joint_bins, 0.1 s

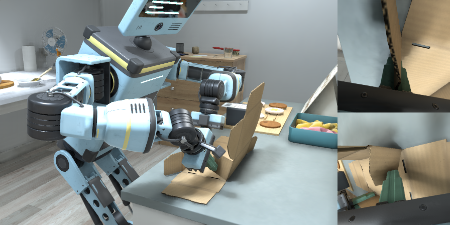R joints 118 71 -95 111 115 -48 34, 504 -244 41, 21 66 -72, -3 -74 -68, 0. L joints 113 16 -87 110 -98 73 3, 409 -66 18, 0 -34 -94, 100 -2 0, 3. Torso joints 352. Base. Camera 780 -1100 447, -42 87 -27, 90 44 1

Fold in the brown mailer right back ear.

129 127 127 131 122 131 135 0 128 128 128 128 128 128 128 1 127 128 128 128
